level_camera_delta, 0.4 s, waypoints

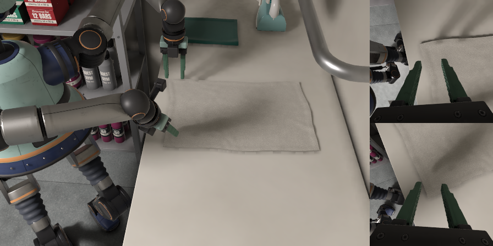R -48 733 638, 28 86 43, 84 0 -54, 40. L -33 735 881, 0 100 0, 100 0 -8, 40. Camera 1692, 0 74 67, 100 0 0

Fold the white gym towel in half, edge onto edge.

R501533504499495500500 L490538522501495500500
